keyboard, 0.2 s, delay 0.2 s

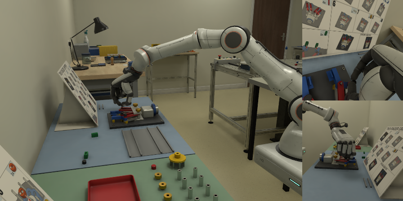R -158 391 1269, -2 100 -3, -79 0 61, 0, tips 25 52 154, 26 81 156, 9 64 89, -15 61 79, -31 59 72. Base. Camera 1264, -1 28 96, 100 2 0

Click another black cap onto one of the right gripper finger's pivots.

> f2 w1
